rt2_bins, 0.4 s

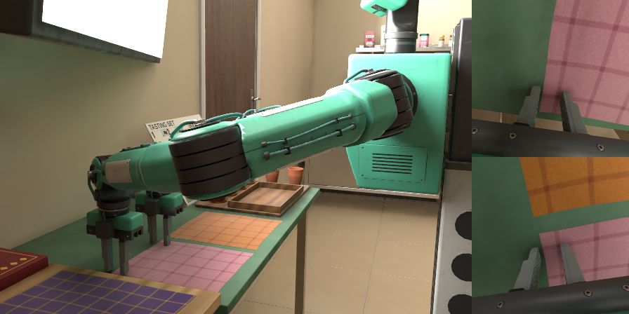R 587 217 13, -1 0 -100, -100 -3 1, 28. L 582 405 17, 1 -1 -100, -100 -3 -1, 28. Base. Camera -2 1183 423, 36 -91 -17, -93 -37 1

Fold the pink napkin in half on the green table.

0 127 128 123 128 128 128 190 128 128 123 128 128 128 189 128 128 128
